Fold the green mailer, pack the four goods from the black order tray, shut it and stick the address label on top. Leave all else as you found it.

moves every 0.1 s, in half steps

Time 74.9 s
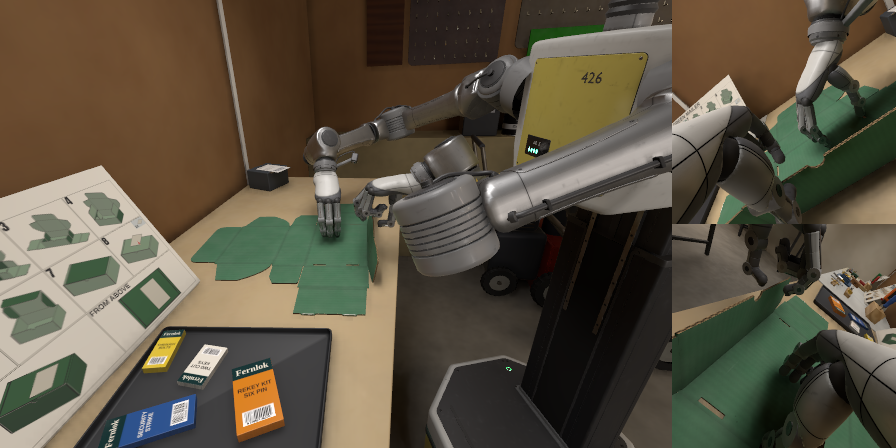C525 R493595454500600499502499400069t512509634i525594635m506594636r489595631e551542538 L517581426466594502594534494015t516471623i518427623m506453580r489457572e532542340

R505448497t500499500i500501500e495456497 L505450497e500456500
R505456497m500501500e497460497 L503456497e500458500
R502460498e497464497 L500460498e500460500
R500462500t500499500e497466495 L500462500e500462500
R500464500e497466495 L502466498e502464500
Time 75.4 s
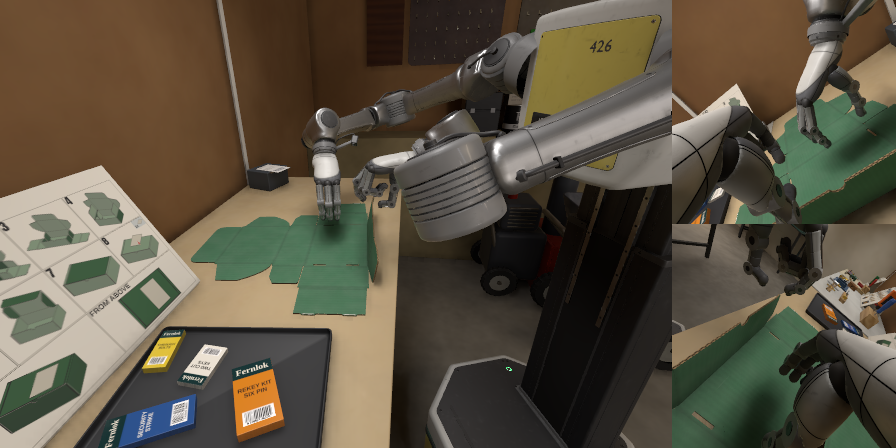C525 R494584454500600499502499400071t512508634i525595635m506595636r489595631e550530538 L517570426466594502594534494015t516471623i518427623m506453580r489457572e531531339

R502476498e499472496 L504478499e502470498
hold
hold
hold
hold
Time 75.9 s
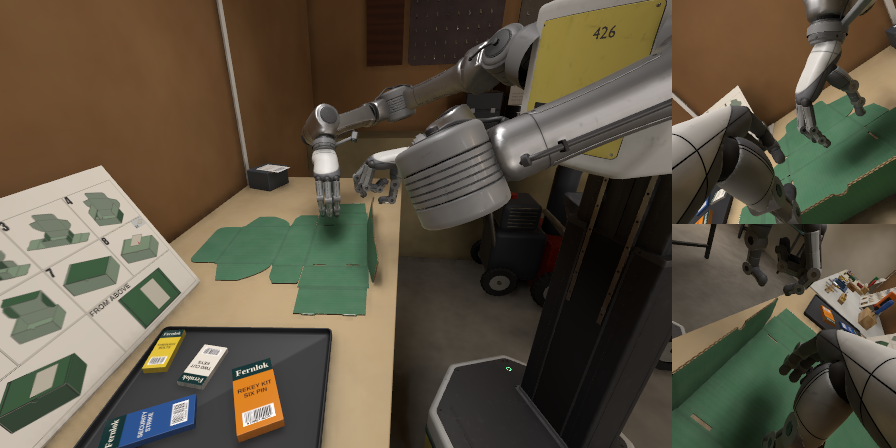C525 R494582454500600499502499400071t512508634i525595635m506595636r489595631e550527537 L517568426466594502594534494015t516471623i518427623m506453580r489457572e532527339

hold
Li500499501
Lt499505505i500492507m500499506r500501503
Lt496517511i500479512m499490531r500503519
Lt494531511i503469510m499462550r498479549
Lt495530504i507472503m500445542r498442554
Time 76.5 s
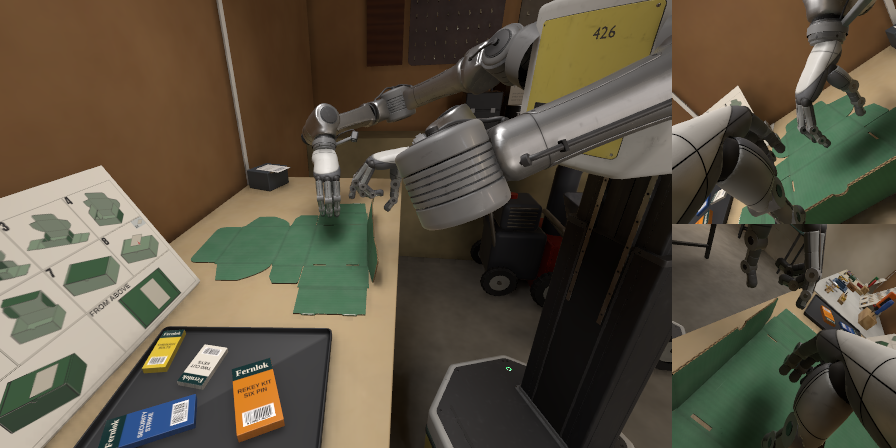C525 R494582454500600499502499400071t512508634i525595635m506595636r489595631e550527537 L517568426466594502594534494066t511496636i520398636m505430625r488449612e532527339

Lt497519499i503485499m501453520r499430533
Lt499510498i504494499m501474504r502459508
Lm501486501r502484499
Lr501493499
Rt500501500i500501500
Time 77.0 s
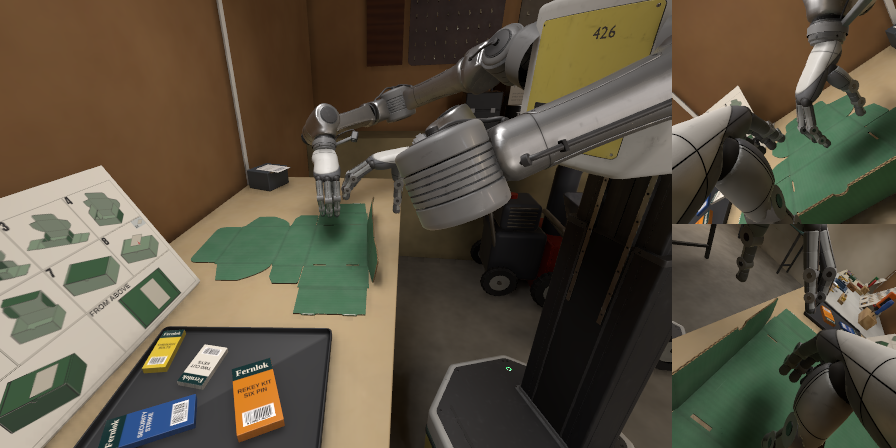C525 R494582454500600499502499400071t512508634i525595635m506595636r489595631e550527537 L517568426466594502594534494104t509510633i525388635m507388636r489388631e532527339

Rt502515502i501513498m500507501r500502500
Rt508547498i502531491m500523501r499513499
Rt513572485i503547479m499548491r497530495
Rt515575469i503542475m499553480r494548482
Rt512553467i501522484m499537480r493543478
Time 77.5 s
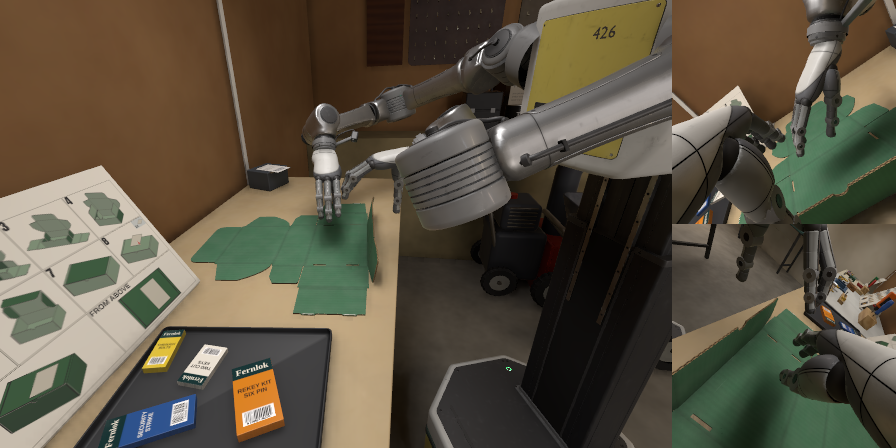C525 R494582454500600499502499400045t526588616i529648612m505651623r484639620e550527537 L517568426466594502594534494104t509510633i525388635m507388636r489387631e532527339

Rt506525480i500509491m499517487r496522486
Rt502507493i500505494m499509492r498510491
Rt501503497m500506494r499505495
R501498504m500504496 Lt501495501i500502501m500502500r500503500
R498498518500502500500r500501498 L502504500500500498500t501492501i500506501m500505500r500506500
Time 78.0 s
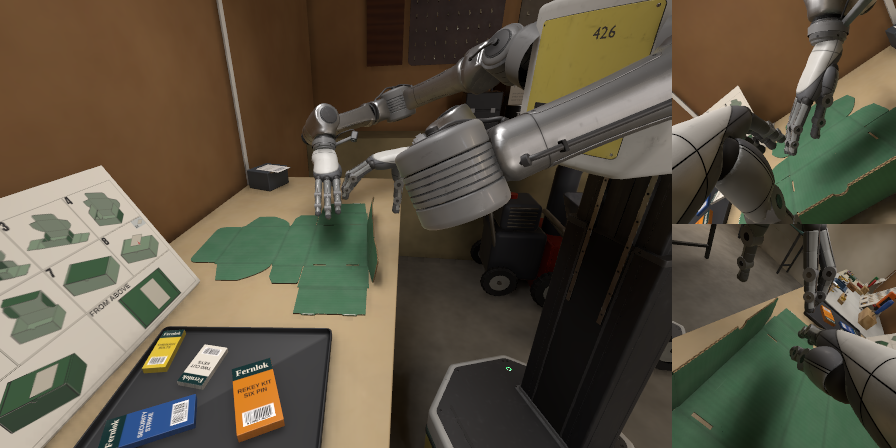C525 R493582455500600499502499400039t530605601i529655604m505665610r481656606e550527538 L517568426466594502594534494102t509507634i525389635m507389636r489389631e532527339

R496500536498504500500 L502508502499500496500t502490500i500509500m500509499r500509500
R491502549496506501500 L503510505499500496500t502490500i500509500m500510500r500510500
R489504559496508501500 L503512507499500494500t502490500i500509499m500510500r500511500
R487506567496510501500 L501514506500500492500t502490500i500509500m500510500r500510500
R486506573496512501500 L499516506502502492500t502490500i500510500m500511500r500510500
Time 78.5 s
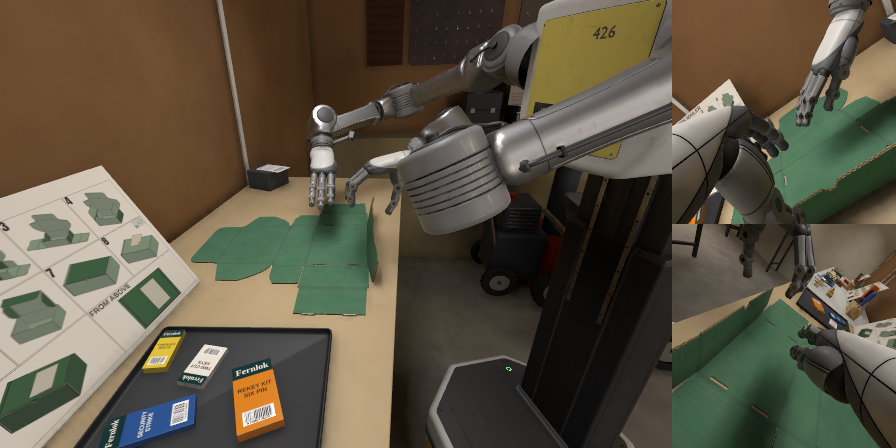C525 R490583470500600495495495400039t531605601i529655604m505666610r481656605e558525543 L517572428472596501596528494069t512490634i525405635m507405635r489405631e532529340

R486506573496510501500 L501518504500502492500t502490500i500510500m500511500r500510500
R486506571496510501500 L503518505500500492500t502490500i500511500m500511500r500511500
R488504573496510501500 L503516507500500492500t502491500i500511500m500511500r500511500
R488508573496510501500 L503514507499502494500t500499500i500503500m500503500r500506500e499500504
R486518571496506501500 L503516503501500494500t500490499i499506499m500503499r500505500
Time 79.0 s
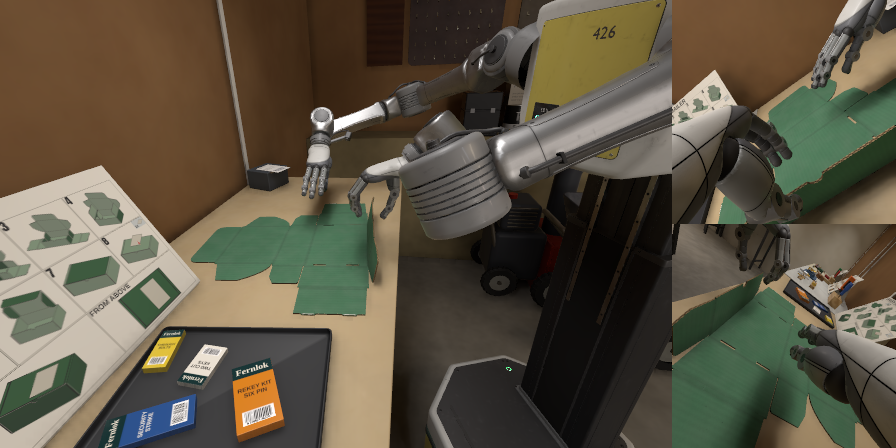C525 R485586490499599489486489402039t531605601i529655604m505666610r481656605e565524547 L518577430480598501598520492044t514479634i525419635m507419635r489420631e533531341

R487526569496504501500 L502516500501500496500t500501500i500502500m500502500r500501500
R486530564496502501500 L502518500t500498500i500504500m500505500r500503500
R486532562498502502500 L502520500500500498500t500496500i500503500m500501500
R486530564498502502500 L502520500t502479496i499511498m500504499
R486530564496500501500 L502520498500500498500t500501500i500501500m500501500
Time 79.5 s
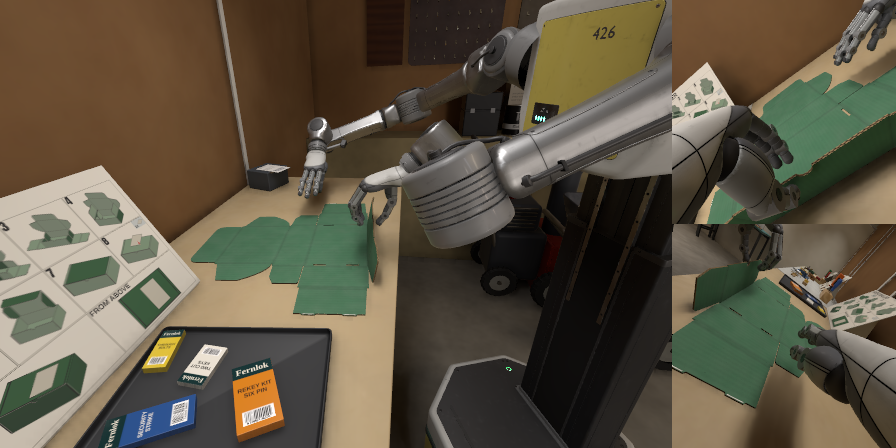C525 R480594509498599484484484403039t531605601i529655604m505666610r481656605e565530545 L518583430482598501598518493022t516465632i524429634m507424635r489423631e534534341

R488532563496500501500 L502518498t499506501e502502500
R487530559 L500518498500500498500i501495501
R486526554500502500500 L500516498
R486522546498502502500 L502514498
R490516535 L504510499
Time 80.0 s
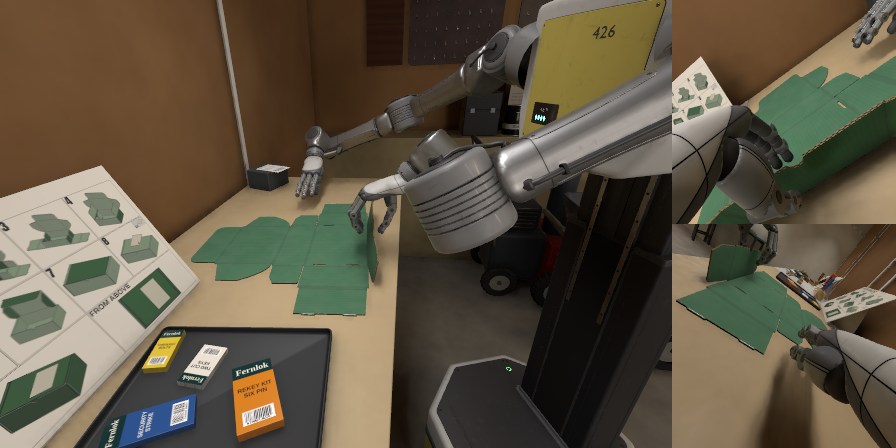C525 R476602524497598479483479404039t531605601i529655604m505666610r481656605e557535538 L517588430483599501598517493034t514475634i525424635m507424635r489423631e535535341

R497510522 L502506498500500498500
R500502508 L502500498
L502498498
hold
R502496498500500500500
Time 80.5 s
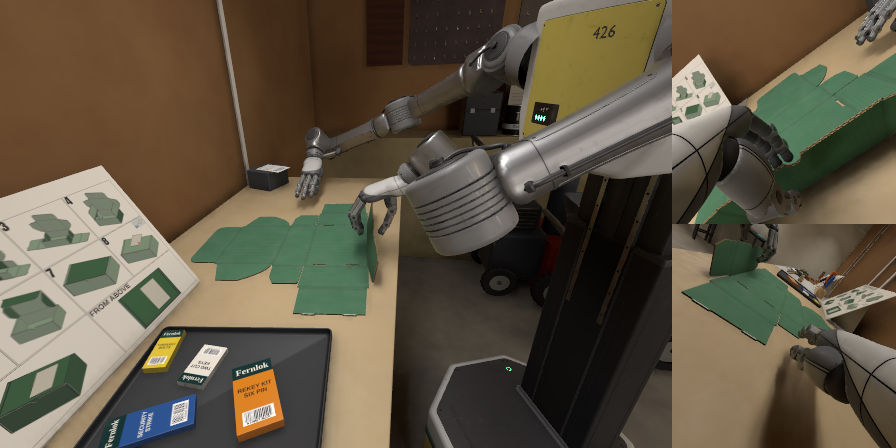C525 R476603526497598480483480404039t531605601i529655604m505666610r481656605e555535536 L518588430484599502598516493035t514475634i525424635m507424635r489423631e536536341

hold
R503498497
R503498497
hold
L505496497
hold
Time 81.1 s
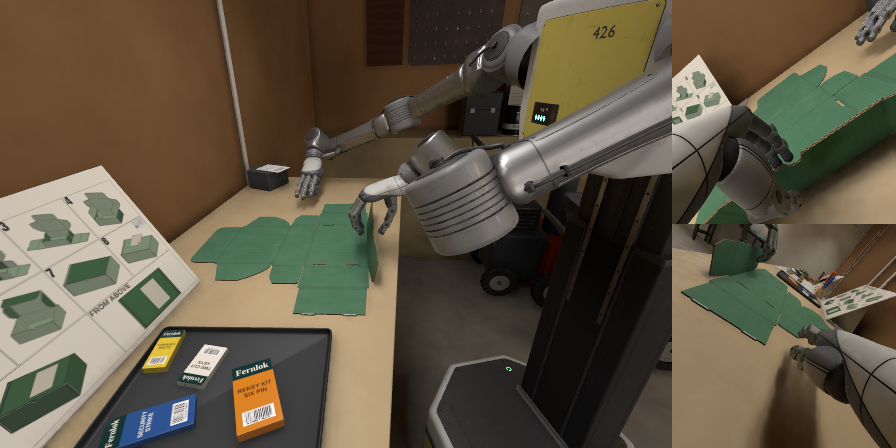C525 R475603526497598480483479404039t531605601i529655604m505666610r481656605e554535536 L518588430484599502598516493035t514475634i525424635m507424635r489423631e536536341

hold
Lt500499500
Lt501495500i500504500m500504500r500504500
hold
Lt501496500i500505500m500505500r500505500
Lt501496500i500505500m500505500r500505500
Li500505500m500505500r500505500
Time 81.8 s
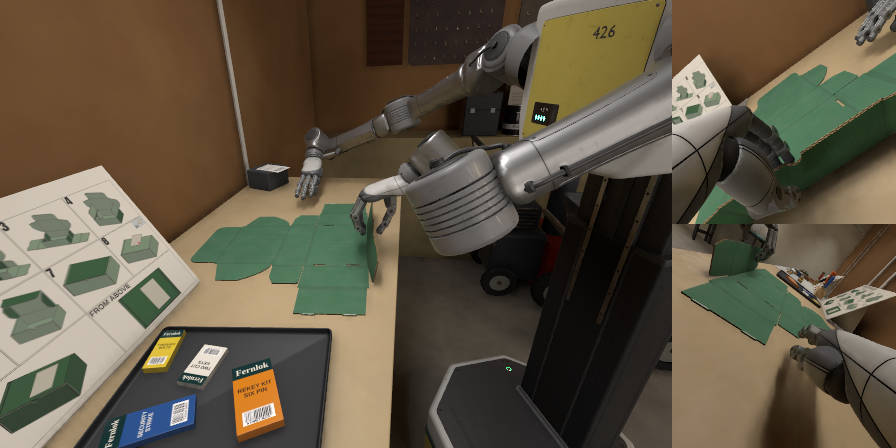C525 R475603526497598480483479404039t531605601i529655604m505666610r481656605e554535536 L518588430484599502598516493024t515469634i525429635m507429635r489428631e536536341

Lt500497500i500505500m500505500r500505500
Lt501497500i500505500m500505500r500505500
Lt501497500i500505500m500505500r500505500
Lt501496500i500505500m500505500r500505500
Lt501496500i500505500m500505500r500505500
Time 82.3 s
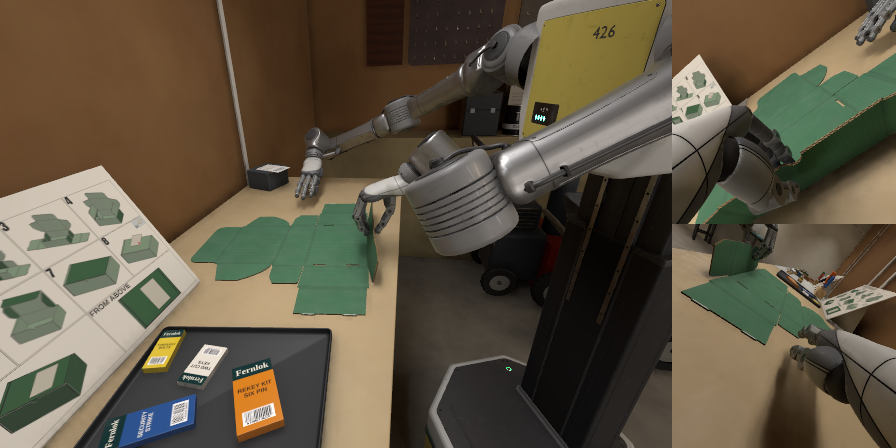C525 R475603526497598480483479404039t531605601i529655604m505666610r481656605e554535536 L518588430484599502598516493011t516465634i525437635m507437635r489437631e536536341

Lt501496500i500505500m500505500r500505500
Lt501496500i500505500m500505500r500505500
Lt501496500i500504500m500504500r500504500
Lt500499500i499502500m500501500r500503500
Lt501492497i499504498m500502499r499505500
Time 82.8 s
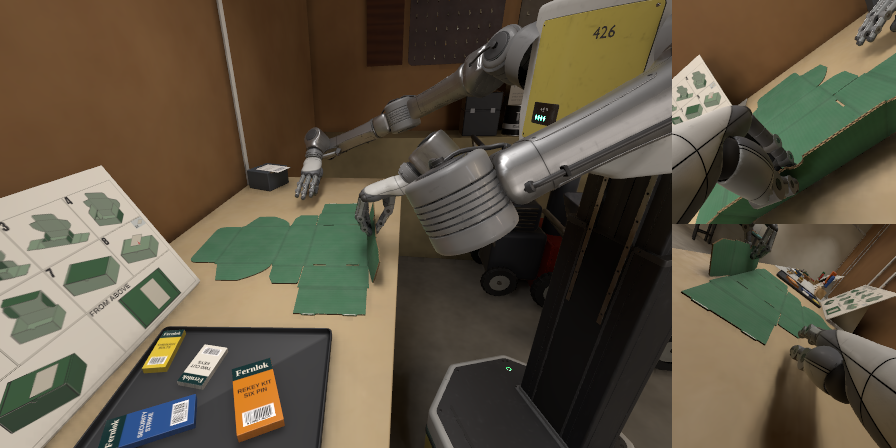C525 R475603526497598480483479404039t531605601i529655604m505666610r481656605e554535536 L518588430484599502598516493001t517461635i525444636m507443636r489444632e536536341

Lt502484494i498508496m500504497r500502499
Lt502480492i498510495m499505497r500504498
Lt502481493i498509496r500504498
Lt502481493i498510496r500503499
Lt502481493m500505498
Lt501481493r500504498
Lt501481493
Lt501481493
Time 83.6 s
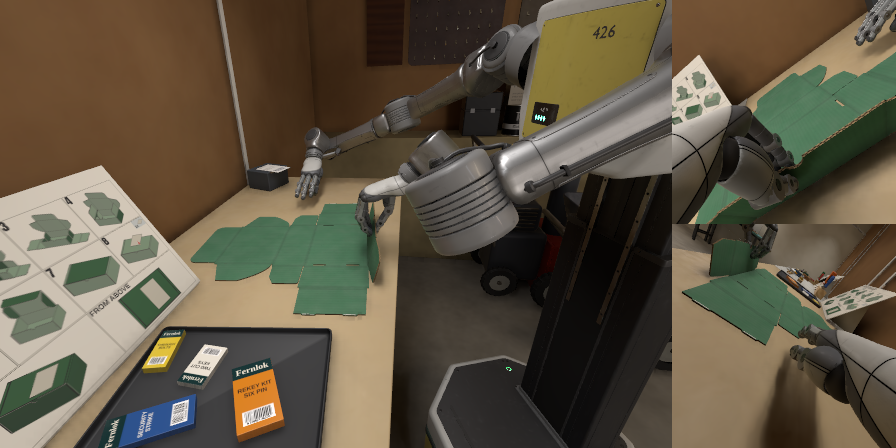C525 R475603526497598480483479404039t531605601i529655604m505666610r481656605e554535536 L518588430484599502598516493000t517459634i525445635m506444635r488445631e536536341

Lt501481493
Lt501481493
Lt501481493
Lt501481493
L502492498t501481493
L504482499498500498500t501481493
L509474498499502494500t501481493m500504498
L509472498500502492500t501481493
L511468496500502492500t501481493i498509496e492480500
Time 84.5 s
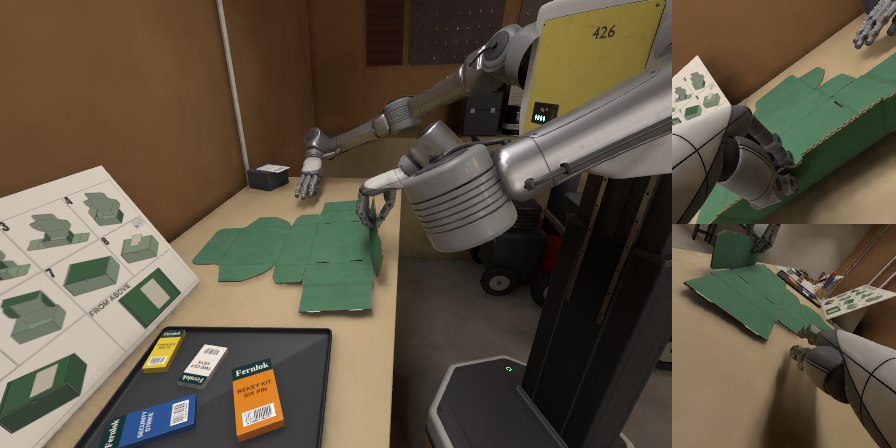C525 R475603526497598480483479404039t531605601i529655604m505666610r481656605e554535536 L519584430488599501599512492000t517459634i525445635m507444635r488445631e535534340

L515464497500502492500t501481493
L515462497500502492500t500481493
L515462497498502491500t500481493i497510496
L517462496498502491500t500481493e487468503
L519464496498504491500t500482493e479448501
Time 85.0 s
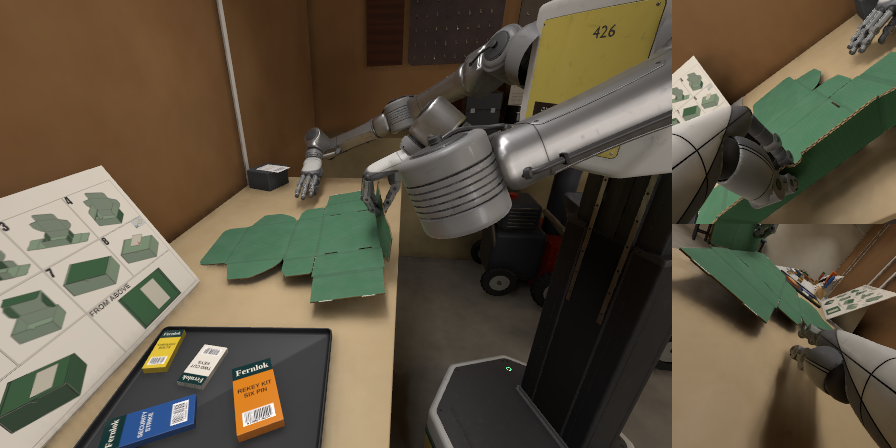C525 R475603526497598480483479404039t531605601i529655604m505666610r481656605e554535536 L523574430496600501599504489000t517458634i525444635m507444635r488445631e532528340

L519464496500504492500t500482493e477438503
L517464496500502492500t500482493e479436503
L519464498498504491500t500482493e483436504
L521466499498504491500t500482493e485434505
L523468497498504491500t500482493i498511495r501502499
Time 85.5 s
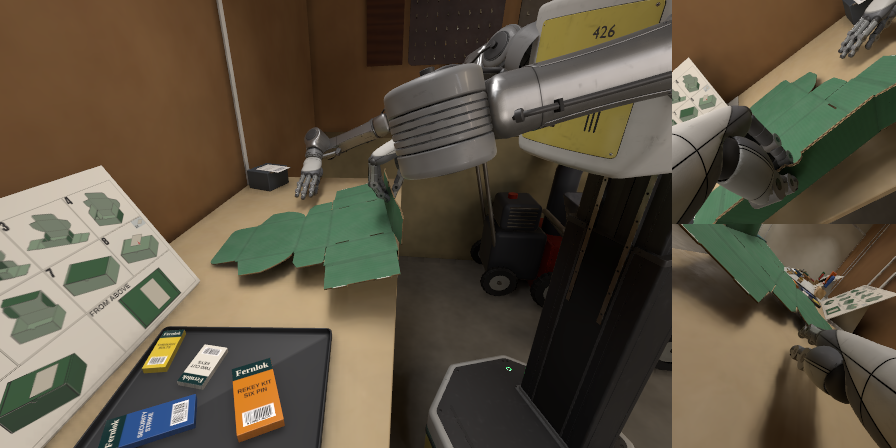C525 R475603526497598480483479404039t531605601i529655604m505666610r481656605e554535536 L528565429504600500599496486000t517458634i524444636m507444635r488446631e527511340

L526468495498504491500t500482493e494470501
L523470497499504494500t499482493
L523476497499504494500t499482493r500501499
L519482498t499482493
L515488497499502496500t499482493
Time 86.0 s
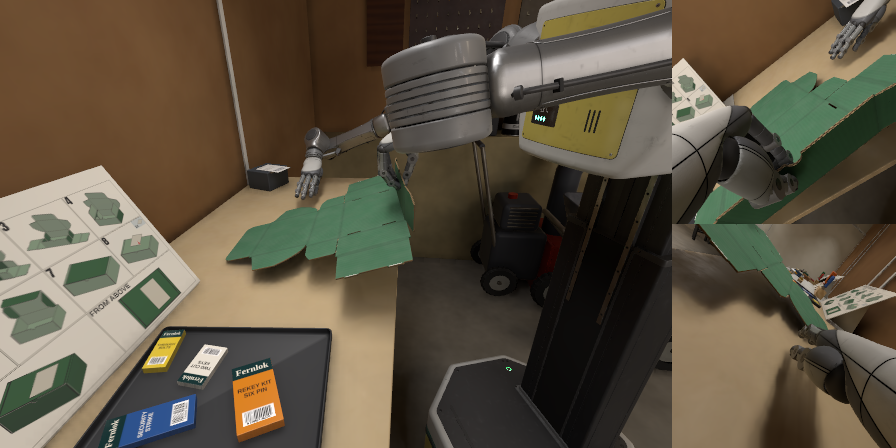C525 R475603526497598480483479404039t531605601i529655604m505666610r481656605e554535536 L534559429509600499598491483000t517458634i524444635m507444635r489446631e526506341

L511492498t499482493i498511496r500501500
Lt499482493
Lt499482493
Lt499482493r500502499
Lt499482493
R499498494 L500494498t499482493
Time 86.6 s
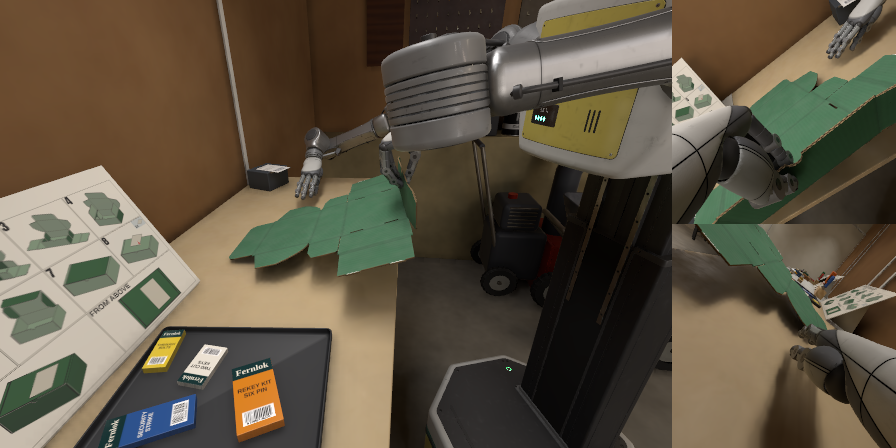C525 R475603526497598480483479404039t531605601i529655604m505666610r481656605e554535536 L535558429511599498598489482000t517458634i525444636m507444635r489446631e526506341

R495500487500498500500 L497490497498498498500t499482493
R492502482500496500500 L494484499499496496500t499482493e498480502
R488504479500494500500 L492480498499496494500t499482493e496468499
R485504476500494500500 L490476498499496494500t499482493e496462499
R485506474500494500500 L490476500499494494500t499482493e497462497
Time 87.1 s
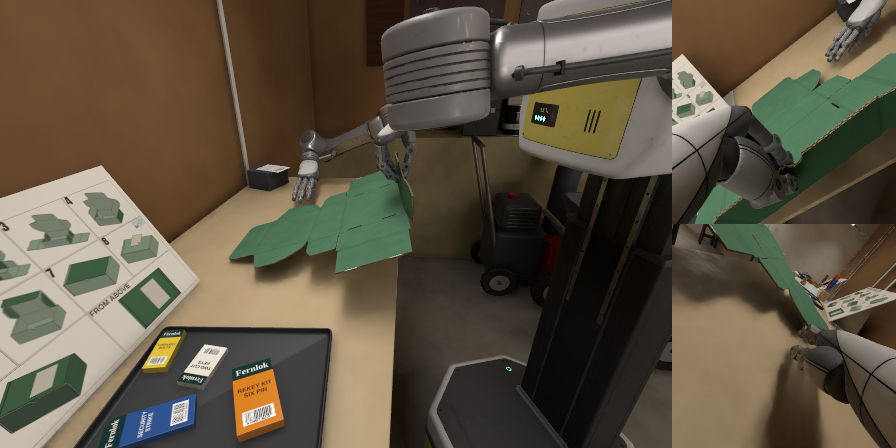C525 R473605522498598479487479403039t531605601i529655604m505666610r481656605e549537532 L533554429515599498598485485000t517458634i525444636m507444635r489445631e525500340

R484508472500494502500 L489474502499492494500t498482493
R484508470500494502500 L490474500499494494500t498482493r500502499
R488508473500494500500 L490476500499494494500t498482493
R489506477500496500500 L490476500499494496500t498482493
R490504479500496500500 L494482499498496498500t498482493
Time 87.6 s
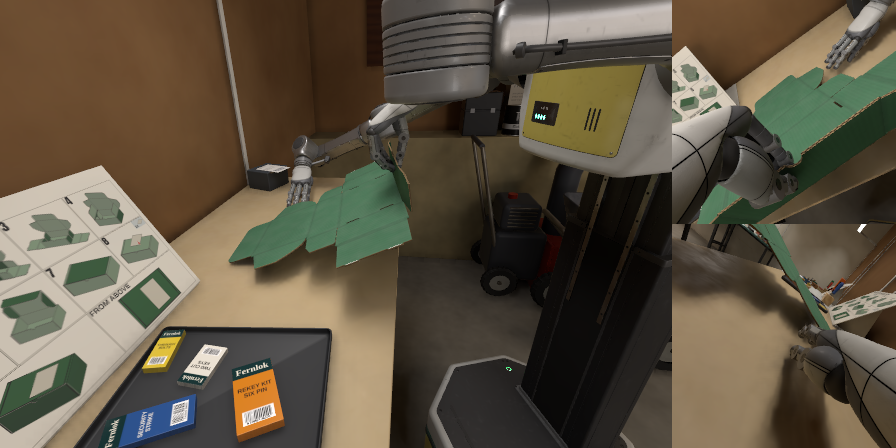C525 R467608515498598478492478403039t531605601i529655604m505666610r481656605e541538523 L530547429521598498597479491000t517458634i525444636m507444635r489445631e525494341

R495502485 L498486500500498498500t498482493i498510496
R500498490500498500500 L500492498500498498500t498482493
Lt498482493
Lt498482493
R505496497 Lt498482493
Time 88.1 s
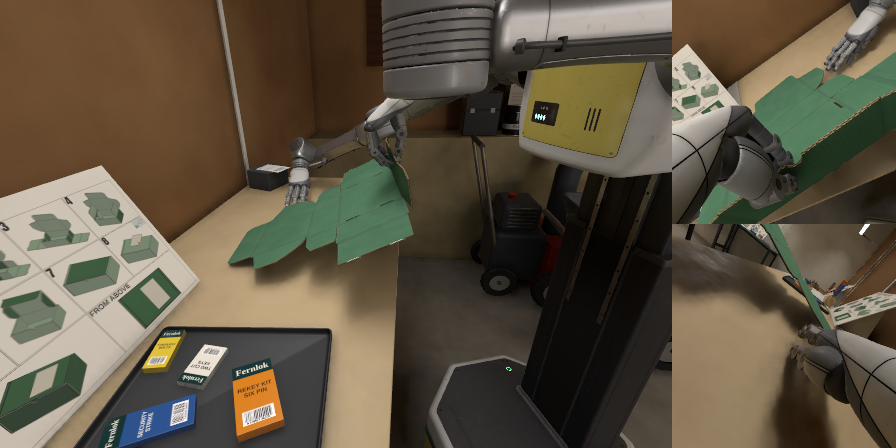C525 R466609514499597478494478403039t531605601i529655604m505666610r481656605e538538519 L529546429522597499597477493000t517458634i525444636m507444635r489445631e525494341

Lt498482493
L502498498t498482493
Lt498482493
Lt498482493
Lt498482493
R509494496 Lt498482493
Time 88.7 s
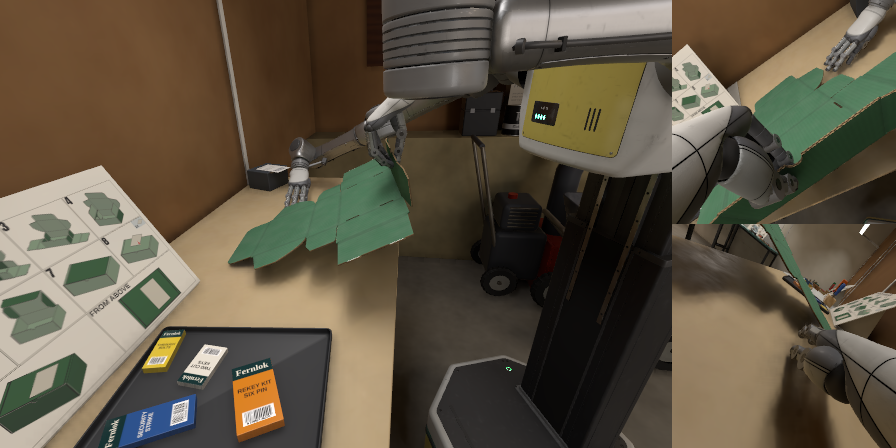C525 R466609514499597478494478403039t531605601i529655604m505666610r481656605e537538519 L529546429522597499597478493000t517458634i525444636m507444635r489445631e525494341

Lt498482493
Lt497482493
Lt497482493
R505496495 Lt497482493
R507496495 Lt497482493
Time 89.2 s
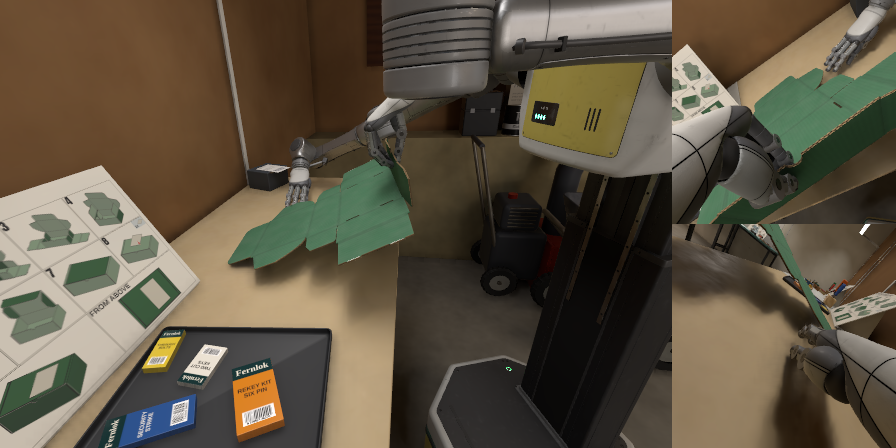C525 R466609513499597478494478403039t531605601i529655604m505666610r481656605e539538520 L529546429522597499597477493000t517458634i525444636m507444635r489445631e525494341

R510496500500502500500 L502498498500502500500t497482493
R512496503 L502498498500506500500t497482493
R516496502500504500500 L502498498500506500500t497482493
R518496500500506500500 L502498498500508500500t497482493r500502499
R520498502 L504498499500510500500t497482493
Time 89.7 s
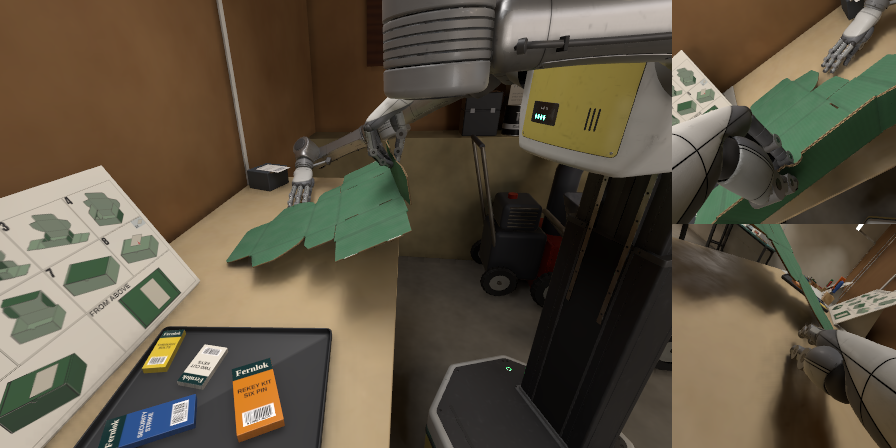C525 R469609514499598478491478403039t531605601i529655604m505666610r481656605e544538525 L529546429522597497597477488000t517458634i525444636m507444635r489445631e525493340

R520496504500504502500 L504498499500510500500t497482493
R520496502500506502500 L502498498500510500500t497482493r500501500
R520496502500506500500 L502498498500510500500t497482492
R518498504500506500500 L502498498500510500500t497482492
R518498504 L502498498502510500500t497482492
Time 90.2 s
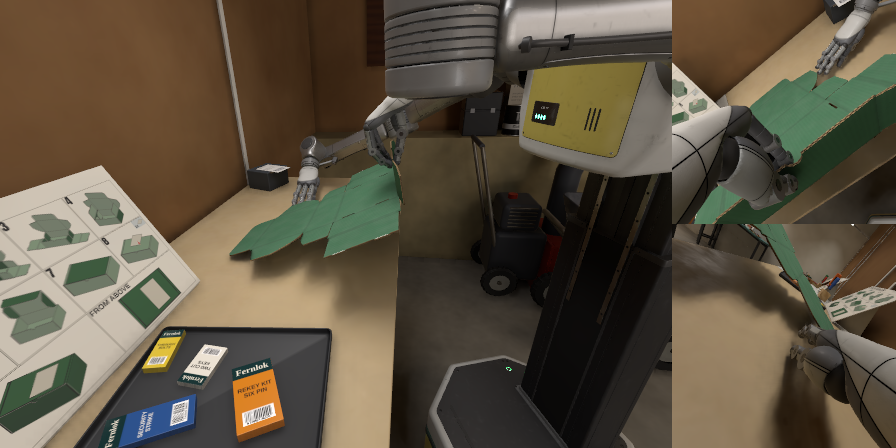C525 R473609516497598478486478403039t531605601i529655604m505666610r481656605e552539532 L529546429522597495595477478000t517458633i525444636m507444635r489446631e525493339

R518498504500504502500 L502498498502508500500t497482493
R514496503 L503498497500508500500t497482493
R512496501500504500500 L505498497500506500500t497482493
L502498498500504500500t496482493
R506498499 L502498498t496482493
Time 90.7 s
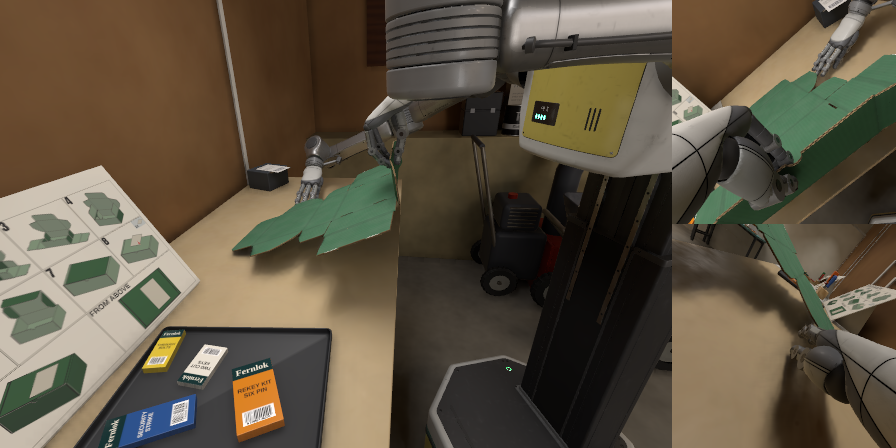C525 R476609517497598479483478404039t531605601i529655604m505666610r481656605e556539535 L529546429522597494594478473000t517458633i525444636m507445635r489446631e525494337

Lt496482493
Lt496482493
Lt496482493
Lt496482493
Lt496482493
R500496498 Lt496482493
Lt496482493
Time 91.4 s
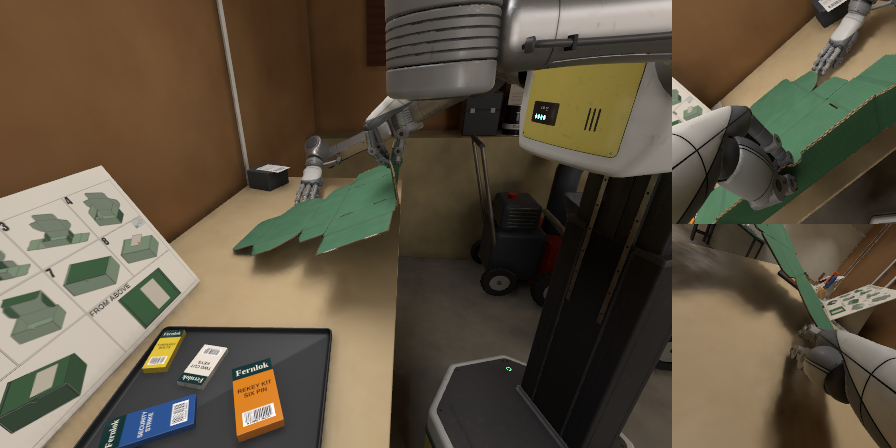C525 R475609517496598478483478404039t531605601i529655604m505666610r481656605e556539535 L529546429522597494594478473000t517459633i525444636m507445635r489446631e525494337

Lt496482493
R502498498 Lt496482493
Lt496482493
Lt496482493
R503496495 Lt496482493
R503496488498500498500 Lt496482493
R502498482499500496500 Lt496482493
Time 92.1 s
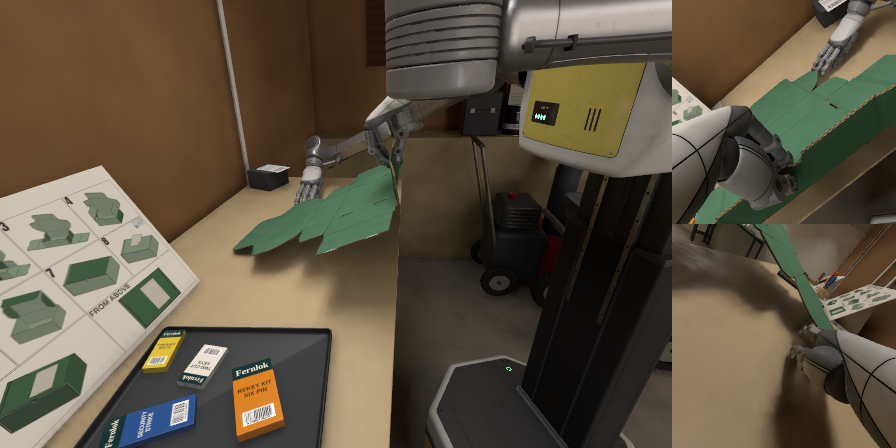C525 R475609517497598478483478404039t531605601i529655604m505666610r481656605e556539534 L529546429522597494594477473000t517459633i525444636m507445635r489446631e525494337

R501498476499500494500e487512487 Lt495482493
R502498474499500494500 Lt495482493e500494502
R500500471497500493500 Lt495482493
R500498471497500493500 Lt495482493
R502498472499500494500 Lt495482493
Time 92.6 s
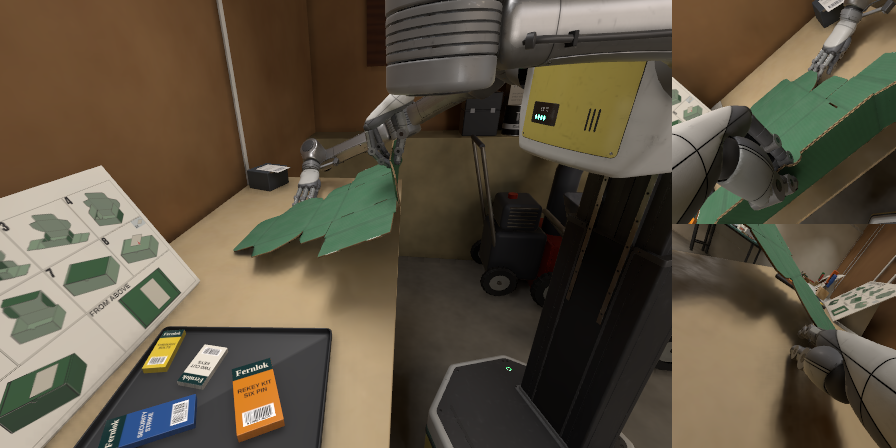C525 R475609509504597476482477404039t531605601i529655604m505666610r481656605e554541532 L529546429522597494594477473000t517459633i525444636m507445635r489446631e525493337

R503498476499500496500 Lt495482493
R503498484499500496500r500500501 Lt495482493r500502499
R502496490 Lt495482493
Lt495482493
Rr500500499 Lt495482493m500503499
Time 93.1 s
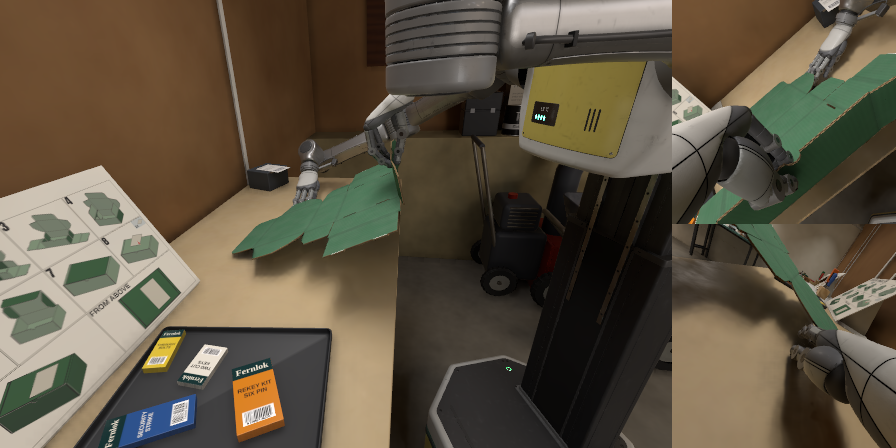C525 R475609506507597476481478404039t531605601i529655604m505665610r481656606e553541531 L529546429522597494594477473000t517459633i525444636m507445635r489447631e525493337

Rm500500499r500500499 Lt495482493r500501500
Lt495482493
R502498498500500502500 L507504497502502502500t495482493
R503500497497500503500m500501500 L513510497501502506500t495482493
R501500494492500506500 L520518494502502511500t495482493
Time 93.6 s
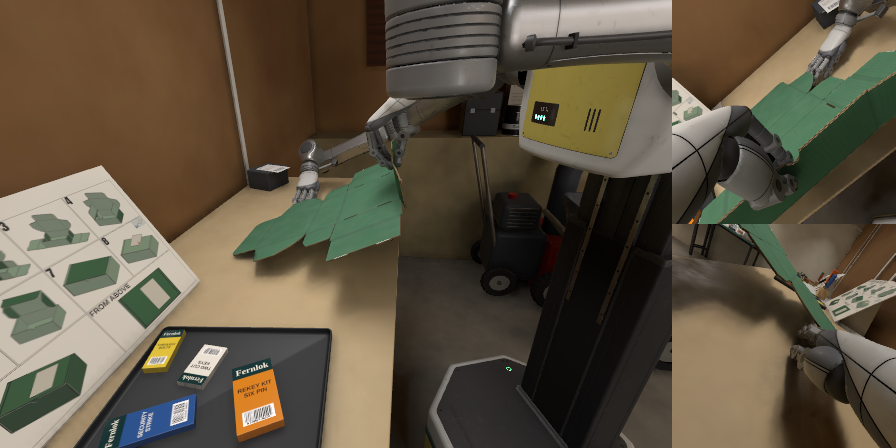C525 R475610506506597475481477405039t531605601i529655604m505666610r481656605e553542531 L530547429520598494594480472000t517459633i525444636m507445635r489447631e525493337

R502500492490500508500r500500501 L524524493503502513500t495482493
R500500490490502510500 L528530492503504513500t495482493
R500502490490502510500 L528534492503504515500t495483493r500501499
R500504490488500510500m500501498 L528538494503504515500t494483493r500502499
R500502492488500510500m500501498r500500499 L526538495503504515500t494483493r500501500
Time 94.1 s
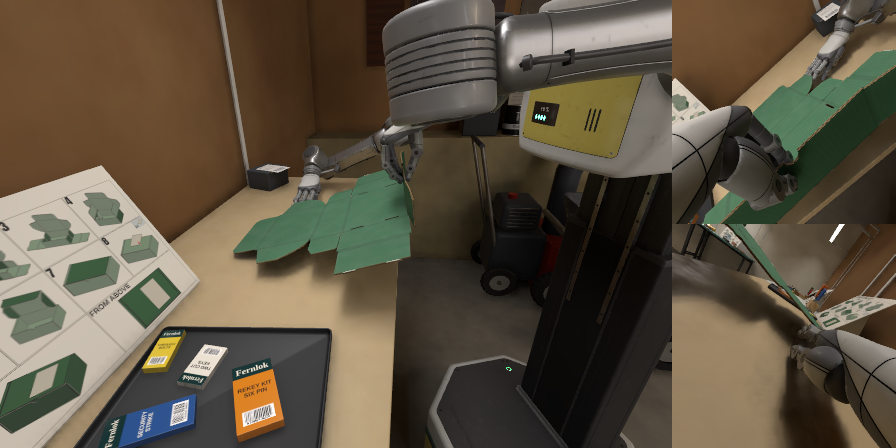C525 R474611503498594465483465408039t531605601i529655604m505666610r481656606e554546529 L536556428506600497595493469000t517459633i525444636m507445635r489447630e526500338

R500500492492500508500 L522536495503504515500t494483493
R501502494495500505500m500499500 L522536495503504515500t494482493
R501500496497500503500m500499501 L520540494503502515500t494482493r500501499e503526513
R501496496 L517542496503500515500t494483493
Rm500499502 L517542496503500515500t494483493i498511495
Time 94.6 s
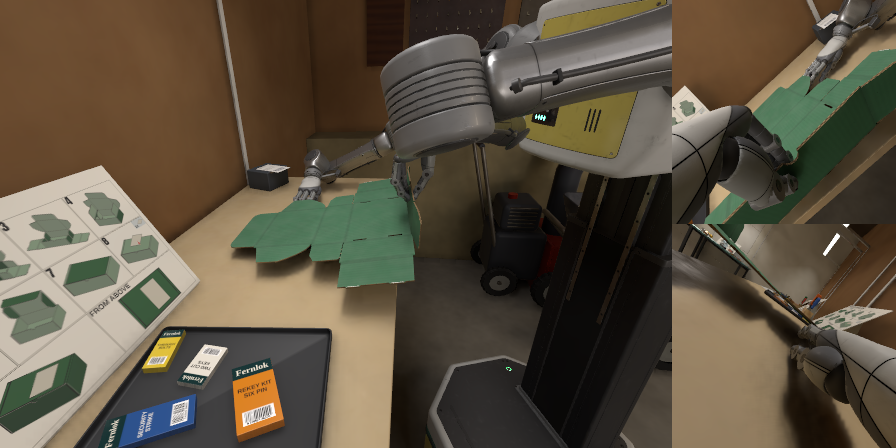C525 R473611502493592460485460410038t531605601i529655604m505665610r481656605e554548527 L540567427491600499594508468000t517459633i525443636m507445635r489448630e527509342

Rm500500501 L517540496503502515500t494483493
Rm500501499 L515540495503502515500t494483493
L513542495505500513500t494483494e507530516
L511542496505500515500t494483494
Rm500501498 L511544498503502515500t494483494
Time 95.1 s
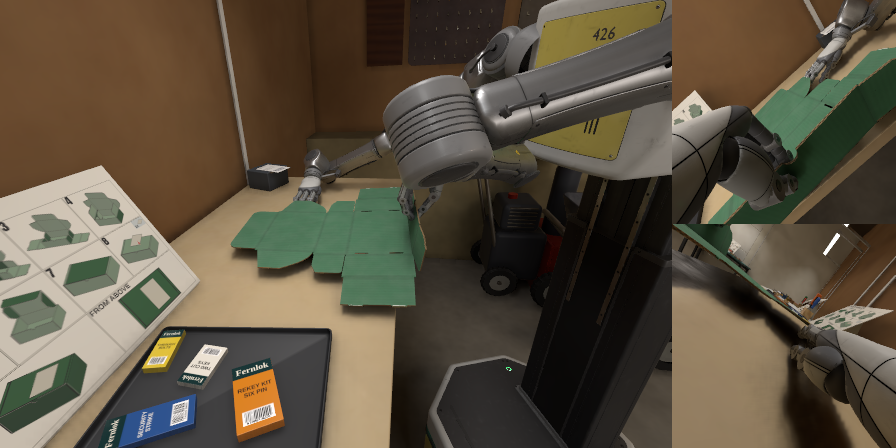C525 R473611502493592460485460410038t531605601i529655604m505665611r481656605e555548528 L542579427477597503592523468000t517459634i525443636m507445635r489448630e528518346

L509542498503500515500t494483493
Rm500501499 L509536498501500513500t494483493r499500500e511524517
L507528497502500509500t494483493
L506520499503502507500t494483494
L505512497t494483494r501501500
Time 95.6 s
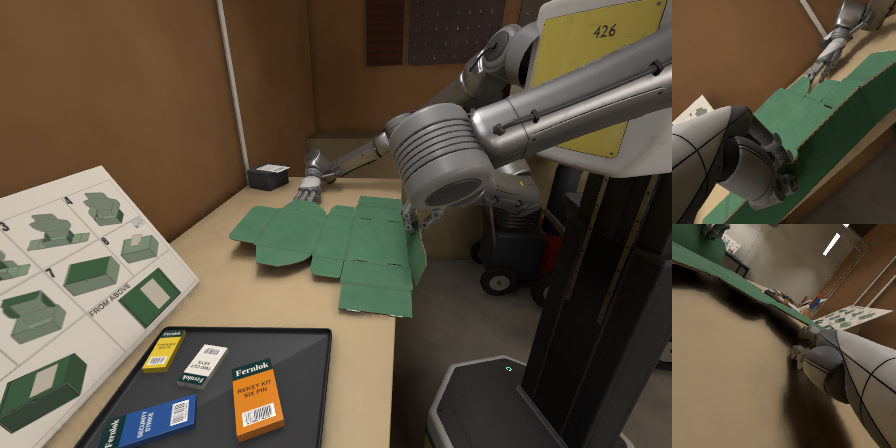C525 R473611502493592460485460410039t531605601i529655604m505666609r481656605e554548527 L543588427467594505589533468000t517458633i525443636m507445635r488448630e531525350

L502504498500500502500t494483494r501500500
Lt494483493
Ri500500501 Lt494483493
Lt494483493
Lt494484494
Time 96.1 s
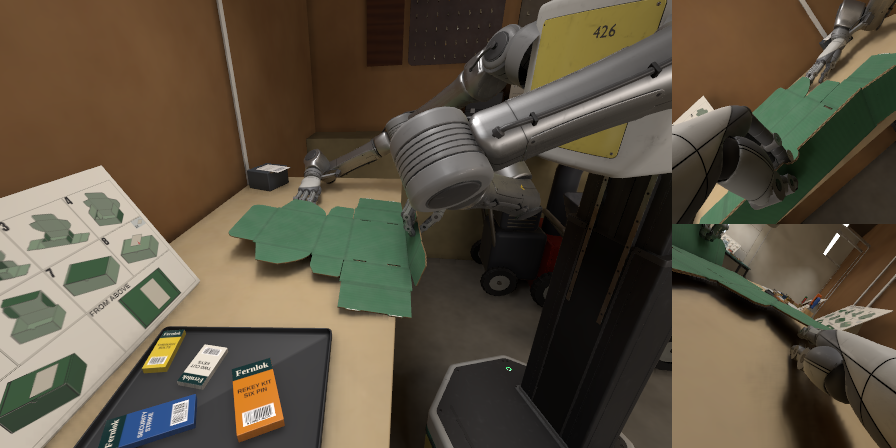C525 R473611502493592460485460410039t531605601i529655605m505666610r481656605e554548527 L543589427466594505589534468000t517458633i525443636m507445635r489448630e531526350

Lt494484494
R504496501i500500499m500500501 Lt494484494
R505496503 Lt494483494m499502499
R507496506 Lt494483494r500501500
R506496510i500501500m500499500 Lt494483494
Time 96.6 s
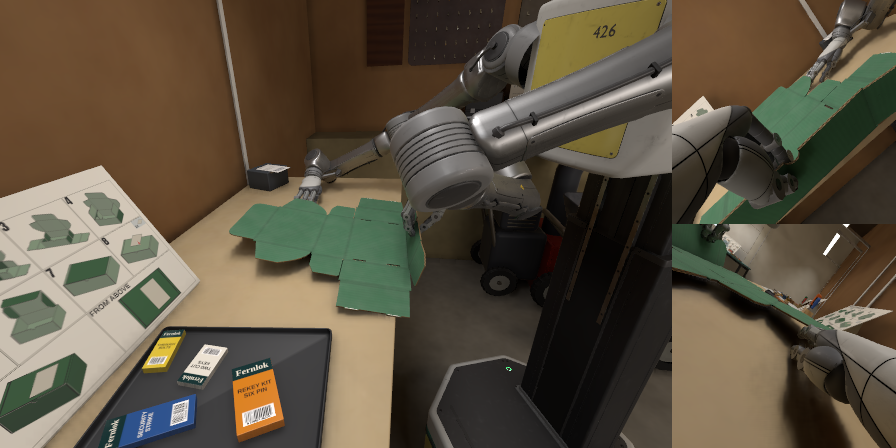C525 R474611503493592460485460410039t531605601i529654605m505666610r481656605e555548528 L543589427466594505589534468000t517458634i525443636m506445635r489447630e531526350

R508498512i500500501 Lt493484493
R508498510i501500500 Lt493484493r500502499
R508496508i500501499m500499500 Lt493484494
R507496506i500501498m500503496 Lt493484494
Ri500501498 Lt493483494
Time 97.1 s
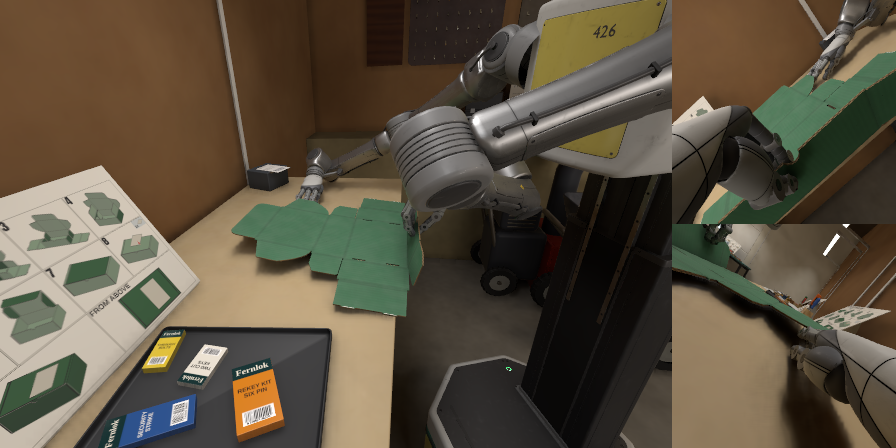C525 R475611506493592460485460410036t531605601i529655605m505661616r481656605e555547528 L543589427466594505589534468000t517459634i525444635m506445635r489448631e531526350

Ri500501498 Lt493483494
Ri500501499 Lt493483494m500502499
Lt493483493
Lt495484494i498510496
Lt497492497i499505498m500501499r500501500
Lt500501500i499500500m499500500r500499500
Ri501500500 Li500499500m500499500
Lr500499500
Lt500501500i500499500m500499500r500499500
Li500498500m500498500r500498500
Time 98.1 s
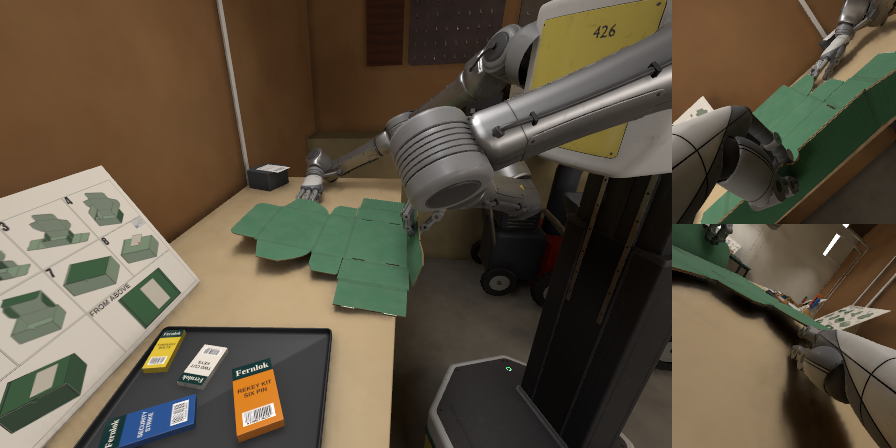C525 R475611506493592460485460410037t531605601i529655604m505662615r481656605e555547528 L543589427466594505589534468002t517461634i525441636m506444635r489446631e531526350

Lt499505500i500494500m500494500r500494500
Lt499509500i500490500m500489500r500492500
Lt498511500i500489500m500487500r500488500
Ri499500500 Lt498511500i500489500m500487500r500485501
Lt498511500i500489500m501488500r500483501
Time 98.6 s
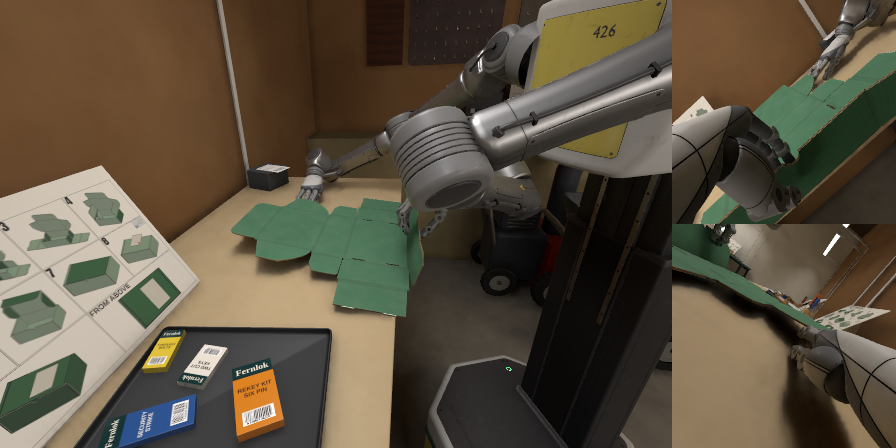C525 R475611506493592460485460410037t531605601i529655605m505662615r481656605e555547528 L543589427466594505589534468028t515473634i525428636m506429635r489432631e531526350

Lt499509500i500490500m501490500
Lt499505500r500492500
Lt500501500
hold
hold
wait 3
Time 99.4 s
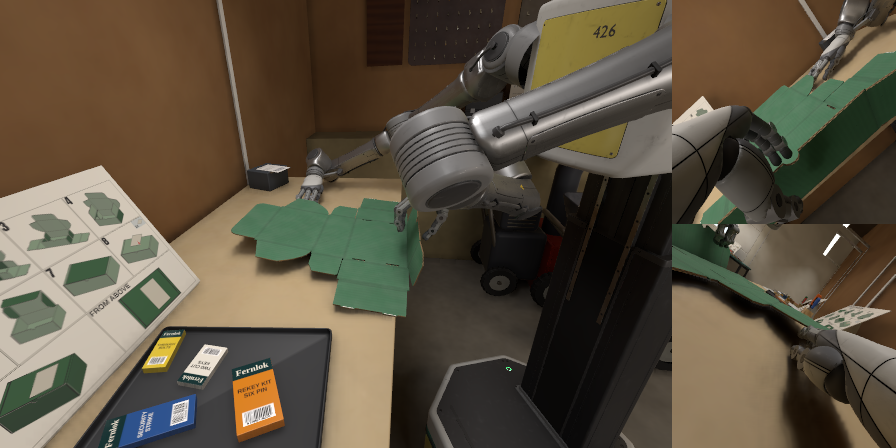C525 R475611506493592460485460410037t531605601i529655605m505662615r481656605e555547528 L543589427466594505589534468045t514480634i525419636m507419635r489418632e531526350

Ri501500500 L503484497t500502500i499498500m500498500r500498500
L505466497t499505500i499495500m500495500r500495500e492482500
L505454497t499508500i500492500m500492500r500492500
Ri500500499 L500448498500500500500t498510500i500490500m500490500r500490500e491468496
L492456498500510492500t498510500i500489500m500489500r500489500
